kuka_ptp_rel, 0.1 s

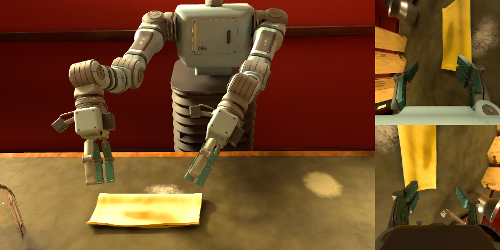R joints 67 12 45 19 -79 -101, 673 -276 875, 56 15 -81, 82 2 57, 85. L joints 61 -20 44 11 -59 90, 665 -68 877, 62 -49 -61, -71 -1 -71, 85. Torso joints 216. Camera 1215 -63 1271, -89 -3 -45, -2 100 -2

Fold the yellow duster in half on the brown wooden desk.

R: PTP_REL {A1 0.25, A2 1.39, A3 3.76, A4 0.88, A5 -5.15, A6 0.87}
R: GRIP(117.2)
L: PTP_REL {A1 -1.12, A2 0.23, A3 6.93, A4 0.28, A5 -6.75, A6 1.04}
L: GRIP(117.6)
